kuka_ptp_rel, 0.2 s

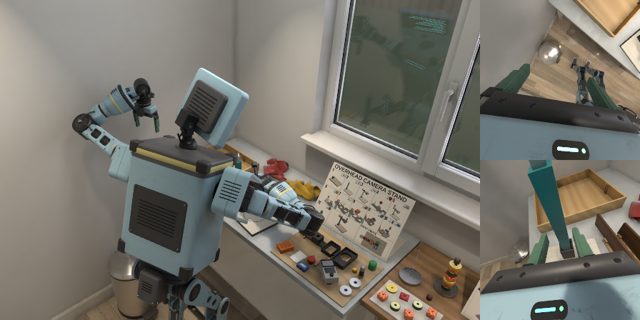R joints 66 46 -68 121 49 -30 10, 462 -33 160, 41 80 -44, 89 -46 -1, 46. L joints 161 82 -106 119 -68 115 -139, 333 421 405, 0 1 -100, 1 -100 -1, 110. Torso joints 445. Base. Camera -996 -820 1370, 73 40 -55, 48 -88 0

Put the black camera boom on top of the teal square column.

R: PTP_REL {A1 1.67, A2 7.38, A3 -0.49, A4 4.40, A5 5.73, A6 0.81, A7 -2.37}
L: PTP_REL {A1 -0.04, A2 0.02, A3 -0.03, A4 -0.07, A5 -0.06, A6 -0.02, A7 -0.10}
